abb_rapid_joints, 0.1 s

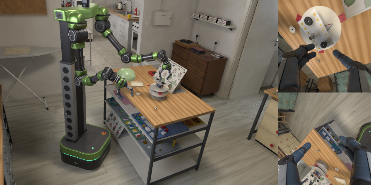R joints 22 -1 126 31 -67 155, 546 -316 254, 41 11 -90, -90 -10 -42, 72, tips 0 -45 145, 12 44 147, -12 44 147. L joints 0 39 72 -7 -76 -169, 736 234 232, -7 -1 -100, 98 20 -7, 45, tips 0 31 145, 12 -34 147, -12 -29 146. Torso joints 717. Base. Camera 1008 -1756 1093, -22 86 -47, 95 29 9
T_ROB_R: MoveAbsJ [22.4,-1.4,126.1,31.4,-66.5,155.3], vmax, fine, tool0;
T_ROB_R: g_MoveTo 72.2;
T_ROB_R: Set_thumb [0.0,-45.0,145.1];
T_ROB_R: Set_index [11.5,44.1,146.6];
T_ROB_R: Set_middle [-11.5,44.4,146.8];
T_ROB_L: MoveAbsJ [0.2,39.1,72.3,-6.9,-75.7,-169.0], vmax, fine, tool0;
T_ROB_L: g_MoveTo 45.2;
T_ROB_L: Set_thumb [0.0,30.6,145.1];
T_ROB_L: Set_index [11.5,-34.1,147.1];
T_ROB_L: Set_middle [-11.5,-29.3,145.9];
Set_torso [717.1];
Set_base [0.0,0.0,0.0];

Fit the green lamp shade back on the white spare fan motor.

T_ROB_R: MoveAbsJ [19.7,4.3,116.9,34.7,-74.0,156.1], vmax, fine, tool0;
T_ROB_R: g_MoveTo 72.7;
T_ROB_R: Set_thumb [0.0,-45.0,145.2];
T_ROB_R: Set_index [11.5,44.2,146.5];
T_ROB_R: Set_middle [-11.5,44.8,146.8];
T_ROB_L: MoveAbsJ [-0.5,36.2,83.8,-5.4,-83.7,-168.0], vmax, fine, tool0;
T_ROB_L: g_MoveTo 71.9;
T_ROB_L: Set_thumb [0.0,44.7,145.3];
T_ROB_L: Set_index [11.5,-45.5,146.8];
T_ROB_L: Set_middle [-11.5,-43.6,146.2];
Set_base [0.0,-0.1,0.0];
